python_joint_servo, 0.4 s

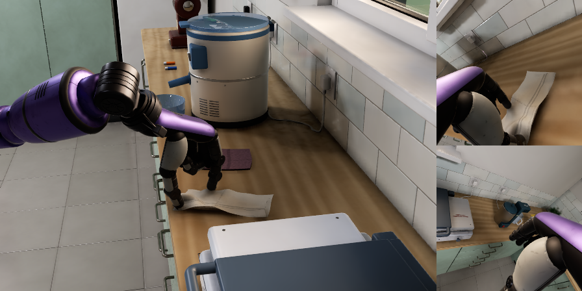R joints 86 4 -66 105 50 -115 83, 656 93 1326, 0 0 -100, 100 0 0, 168, tips 26 -19 216, 37 182 218, 7 183 219, -22 184 213, -49 181 180. L joints -25 23 38 126 0 -92 57, 345 856 910, 1 6 -100, -19 -98 -6, 49, tips 26 -30 217, 27 -134 219, 11 -76 130, -17 -71 115, -37 -68 104. Torso joints 634. Camera 1119 -78 1556, -55 73 -40, 81 59 -3
right.servo_j([1.496, 0.067, -1.158, 1.828, 0.870, -2.002, 1.440])
right.gripper.move(0.168)
right.move_thumb(0.026, -0.019, 0.216)
right.move_index(0.037, 0.182, 0.218)
right.move_middle(0.007, 0.183, 0.219)
right.move_ring(-0.022, 0.184, 0.213)
right.move_little(-0.049, 0.181, 0.180)
left.servo_j([-0.441, 0.396, 0.656, 2.203, -0.002, -1.598, 0.994])
left.gripper.move(0.049)
left.move_thumb(0.026, -0.030, 0.217)
left.move_index(0.027, -0.134, 0.219)
left.move_middle(0.011, -0.076, 0.130)
left.move_ring(-0.017, -0.071, 0.115)
left.move_little(-0.037, -0.068, 0.104)
torso.move(0.634)

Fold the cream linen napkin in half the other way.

right.servo_j([1.497, 0.066, -1.159, 1.826, 0.869, -2.001, 1.440])
left.servo_j([-0.431, 0.401, 0.671, 2.183, 0.037, -1.608, 0.979])
left.move_index(0.026, -0.133, 0.219)
left.move_ring(-0.017, -0.071, 0.116)
left.move_little(-0.037, -0.068, 0.105)
